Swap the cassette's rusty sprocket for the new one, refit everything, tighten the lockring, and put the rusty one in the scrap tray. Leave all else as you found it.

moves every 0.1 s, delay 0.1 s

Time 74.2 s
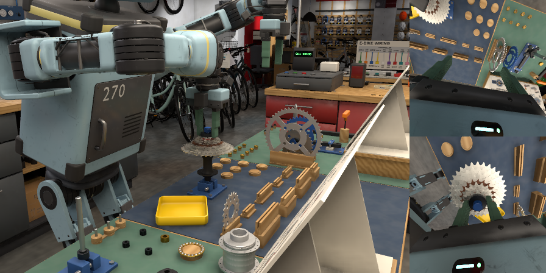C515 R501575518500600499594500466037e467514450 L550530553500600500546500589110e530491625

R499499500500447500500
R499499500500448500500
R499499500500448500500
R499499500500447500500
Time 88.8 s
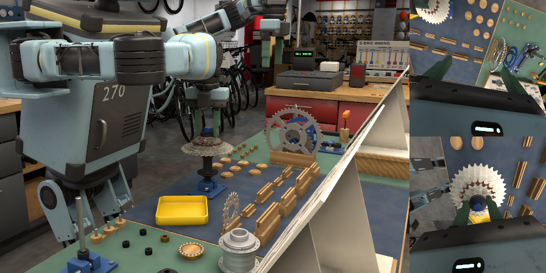C515 R501575519500600500597500476038e467519449 L550530553500600500546500589110e530491625

R500500500500485500500
R500500500500485500500
R500500500500485500500
R500500500500485500500
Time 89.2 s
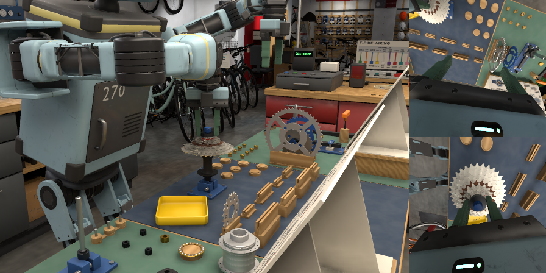C515 R501575519500600500600500499038e467519449 L550530553500600500546500589110e530491625

R501500500500485500500
R501500500500485500500
R501500500500488499500
hold
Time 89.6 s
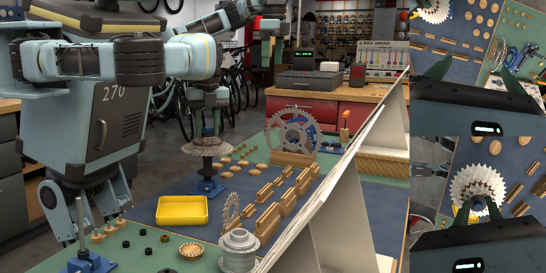C515 R501575519500600500597500523038e467519449 L549530553500600500546500589110e530491625

R501500500500499500500
hold
hold
R500500500500493500500
R500500500500479499500
